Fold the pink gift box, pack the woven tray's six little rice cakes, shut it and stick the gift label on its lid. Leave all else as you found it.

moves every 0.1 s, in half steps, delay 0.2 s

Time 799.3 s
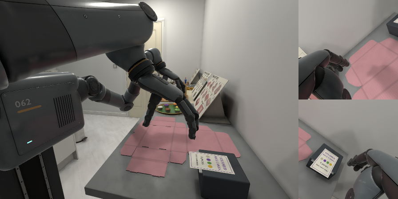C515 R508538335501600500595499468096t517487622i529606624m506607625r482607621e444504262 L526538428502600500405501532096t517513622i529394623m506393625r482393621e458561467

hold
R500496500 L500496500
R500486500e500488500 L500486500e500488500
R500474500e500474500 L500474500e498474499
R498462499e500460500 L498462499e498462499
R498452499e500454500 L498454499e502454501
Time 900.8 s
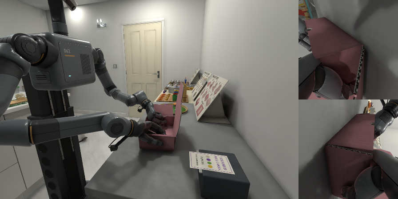C515 R507582381583554485518499598009t515536622i525563623m506561624r486558621e385540335 L518583437587549492519483597000t518461623i524447625m506449623r486457556e422549525

R503534499497500503500t506530485i499483494m500492497
R503524499498500506500t506531485
R503516499501498504500
R503510499504498506500
R503506499507498505500e501492492 L503526510498502489500
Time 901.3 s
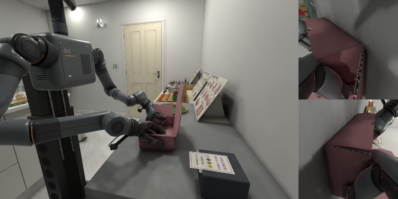C515 R507582381581556485519500598009t515536622i525563623m506561624r486558621e385540335 L518583437587549492518483597000t518461623i524447625m506449623r486457556e422549525

R503506499512500502500
R503504499515500501500
R503504499513500500500m500491496r500494498
R503504499508500501500
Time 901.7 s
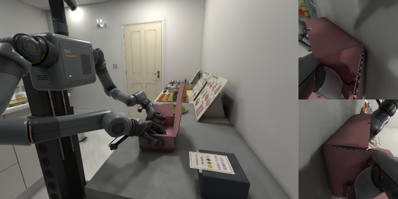C515 R507582381580558489518494598009t516537622i525563624m506561624r486559621e385538333 L518583437587549492518483597000t518461623i524447625m506449623r486457556e421549525

hold
hold
R504504499497500508500t504523490i499487495m500493497r500495498
R504504499492500516500t501508498i500496499m500497499r500498499
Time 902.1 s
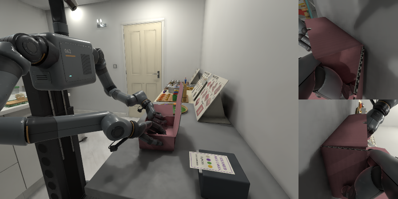C515 R507582381581559493517489598009t515537622i525562624m506562624r486561621e386536331 L518583437587549492518483597000t518461623i524447625m506449623r486457556e421549525

R500506500493500525500t500499500i500501500m500501500r500501500
R497510501495500530500t500499500m500501500r500502501
R500514500497500533500t500499500i500500499m500502500r500503500
R504516499497500533500
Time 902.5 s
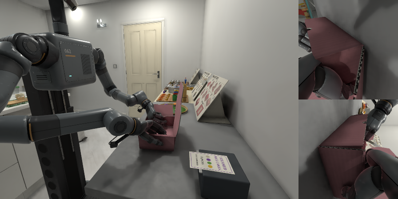C515 R506582381575566490518494598012t515535622i525565624m506563624r486561621e388535330 L518583437587549492518483597000t518461623i524447625m506449623r486457556e422549525

R507516498495500530500r500501500
R507514498495500526500t503503500i500498500m500498500r500498500
R505512498498500518500t504516495i499491498m500494498
R504510499500500511500t505528488i499483495m500490496
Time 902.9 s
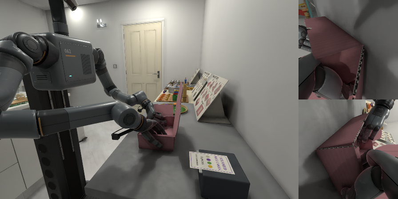C515 R506584381559580488518501598016t515534622i525567624m506566625r486563621e396532329 L518583437587549492519483597000t518461623i524447625m506449623r486457556e422549525

R503508499507500505500t505531485i499482494m500490496r500494498 L504524508
R502504501515500501500i499484494m500490496r501493498
R501504503518500498500m500491497
R501502503518500498500m500491497
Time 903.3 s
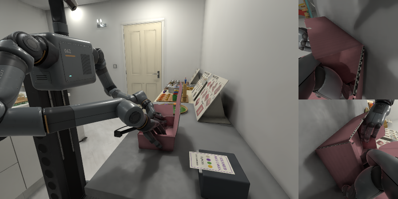C515 R506585380552584489518501598006t515540621i525562623m506562623r486562621e400531329 L518583437587549492519483597000t518461623i524447625m506449623r486457556e422549526

R501502503513500498500r501492497
R503502503
hold
hold
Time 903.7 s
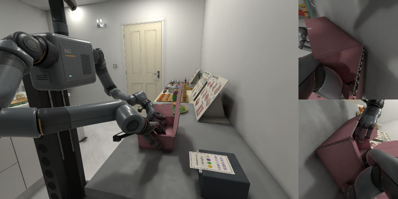C515 R506585380554584499518490598005t515540621i525561623m506562624r486562621e398530327 L518583437587549491519483597000t518461623i524447625m506449623r486457556e422549526

R502504505491502490500
R502506507481502481500
R501506509478502477500
R502506507481502476500
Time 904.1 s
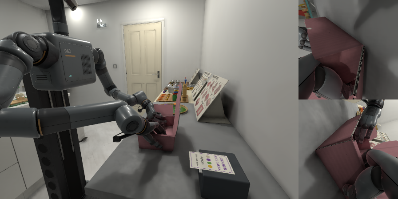C515 R506585380556583497518492598004t515541621i525561623m506562624r486562621e397531328 L518583437587549492519483597000t518461623i524447625m506449623r486457556e422549526

R500510506487500476500
R500512506493500478500
R501518504497500484500
R499526504500500487500
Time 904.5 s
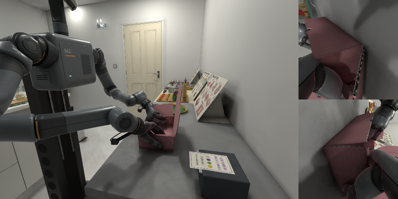C515 R506585380569571486518502598004t515540621i525561622m506561624r486560621e391536331 L518583437587549492519483597000t518461623i524447625m506450623r486457556e422549526

R499532502500498489500t506529485i499487495r500495498
R501536503
R501538503497498490500
hold
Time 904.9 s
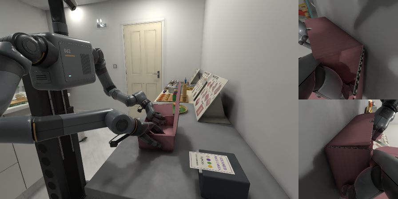C515 R506585381573567486519500598005t515539621i525559622m506560624r486560621e389537332 L518583437587548492518483597000t518461623i524447625m506450623r486457556e421549525

hold
R500532500497496484500t506527487i499489496m500494497r500496499
R500530500497498480500t505524489i499491497m500495497
R497530501494498476500t505521491i499493498m500496498r500497499
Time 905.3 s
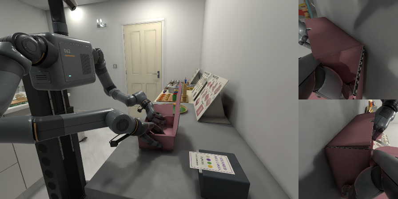C515 R506585381572568486519500598005t515539621i525559622m506560624r486560621e390537332 L518583437587549492518483597000t518461623i524447625m506450623r486457556e422549525

R497532501494496475500t504519492i500494498
R499534502494496476500t504518493
R500538500495496479500t503517494i500495499m500497499
Rt502517494i500496499
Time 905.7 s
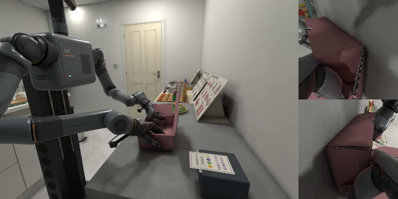C515 R506584381576564485519500598006t516538622i525559622m506560623r486560621e388538333 L518582437588547492518483597000t518461623i524447625m506450623r486457556e421550525

Rt502517494m500498499
Rt502516494i500497499 L506528506
Rt502515494i500498499m500499499
Rt502517494i500497499m500498499
R498538499497498486500t502519493i500495499 L506530506499502496500
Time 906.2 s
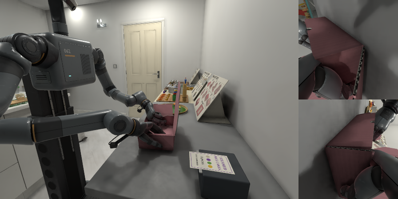C515 R506584381577563485519500598006t517536623i525559623m506559623r486559621e387539333 L518582437588547492518483597000t518461623i524447625m506450623r486457556e421550525

R498538499498498489500t502522491i500494498m500497499r500497499 L508530507499502497500
R501538498498496489500 L506532506500502500500
R499536497498496489500t503522491i499493498m500495499
R498536499 L506530506499502497500
R498538499t503521492 L504532506500502500500
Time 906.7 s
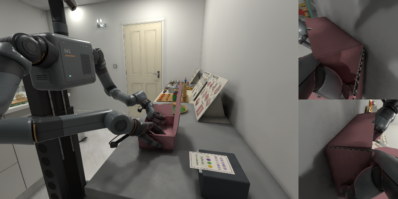C515 R506585381575565485520500598006t517537623i525559623m506559623r486559621e388538333 L518583437586550492519484597000t518462623i524447625m506450623r486457556e422549526

R499540497t502520492i500495498m500497498r500498499
Rt502518494i500496499m500498499
Rt502516495i500497499 L506532506
Rt502515495i500498499r500499500
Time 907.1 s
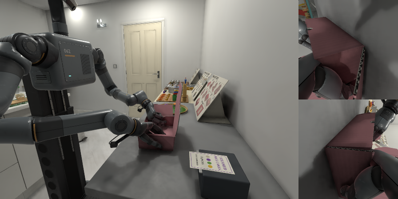C515 R506585381575565485519500598005t517536623i525558623m506558624r486558621e388538333 L518583437586551492519484597000t517462623i524447625m506450623r486457556e423549526

Rt502514495m500498499
Rt501513495i500498499m500499499
Rt502516494i500496499m500498499r500498499
R501538496498496489500t503527488i499490497m500494498r500496499
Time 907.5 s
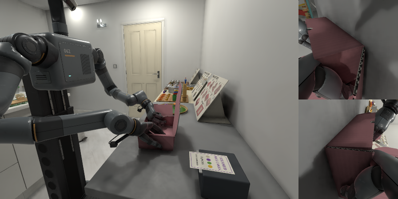C515 R506585381575565485520500598006t517536623i525559623m506559623r486559621e388538333 L518583437586551492519484597000t517462623i524447625m506450623r486457556e423549526

R501536498497496490500t505533484i499487495m500492497r500496498
R503536499493496491500t505533483i499487494
R503538499487496489500t505534483i499486494m500492497r500496499
R501540498483496489500
R501542498484496490500
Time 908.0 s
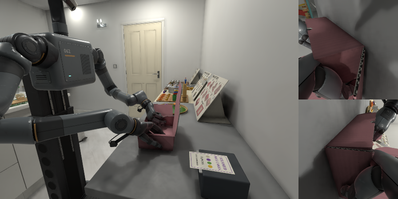C515 R506585381574565484520502598004t516537623i525558623m506558623r486558620e388539334 L518583437586551491519484597000t517462623i524447625m506450623r486457556e423549526

R501542498489496490500m500492496r500496499
hold
R501542496
hold
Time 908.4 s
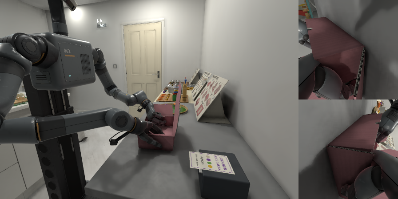C515 R506585382575564480519509598004t516537623i525558623m506557623r487556620e389540335 L518583437586551491519484597000t517462623i524447625m506450623r486457556e423549526

R502540494497498490500t504527488i499489496m500495498
R504530495502498494500t501509497i500496499m500498499r500499500
R505518493509498499500t500499500i500501500m500501500r500501500
R506508494514498503500t500499500i500501500m500501500r500502500
R509500493514500507500t501499500i500502500m500502500r500502500
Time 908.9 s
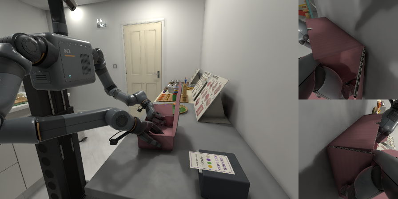C515 R505585382574565480519509598005t516536623i525558623m506558623r487556621e389540335 L518583437586551491519484597000t517462623i524447625m506450623r486457556e423549526

R509498493511500510500t501499500i500502500m500502500r500502500
R511500493506500513500t500497500i500503500m500503500r500503500
R510502495503500510500m500503500r500503499
Ri500502499m500502499
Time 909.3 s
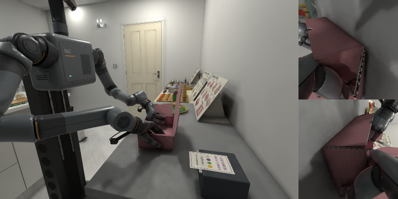C515 R505585382569571487518501598011t517534623i525562623m506561624r486559621e391536331 L518583437586551491519484597000t517462623i524447625m506450623r486457556e423549526

R505504498
hold
Ri500499500r500499500
Ri500498500m500499500
